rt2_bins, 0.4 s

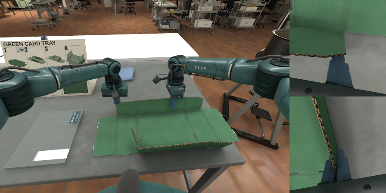R 543 -187 39, -17 0 -98, 98 1 -17, 2. L 578 79 34, 0 0 -100, 9 100 0, 0. Base. Head -6 41. Camera 113 -8 489, 75 -7 -66, -10 -100 0

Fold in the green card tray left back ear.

0 128 128 128 128 128 128 255 127 117 127 127 129 142 254 128 128 128 128 128
